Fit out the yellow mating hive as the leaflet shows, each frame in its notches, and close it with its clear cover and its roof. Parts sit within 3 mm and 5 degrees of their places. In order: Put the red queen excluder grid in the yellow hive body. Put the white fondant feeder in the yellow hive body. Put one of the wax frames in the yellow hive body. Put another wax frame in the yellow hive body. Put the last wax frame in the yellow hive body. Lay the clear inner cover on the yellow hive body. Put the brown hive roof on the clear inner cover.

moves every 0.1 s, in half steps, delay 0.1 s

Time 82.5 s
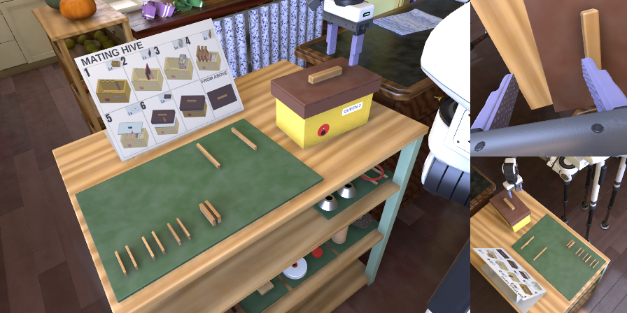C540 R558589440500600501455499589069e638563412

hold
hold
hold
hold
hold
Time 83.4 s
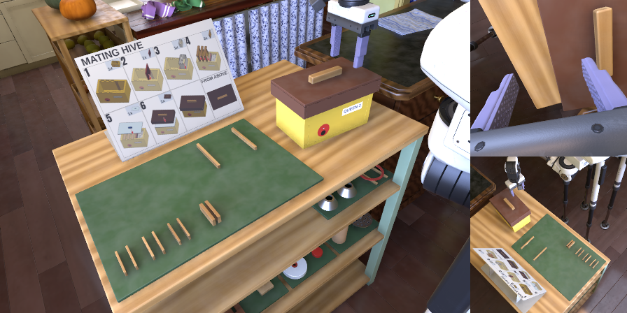C540 R559590439500600500455500589069e639564412

done
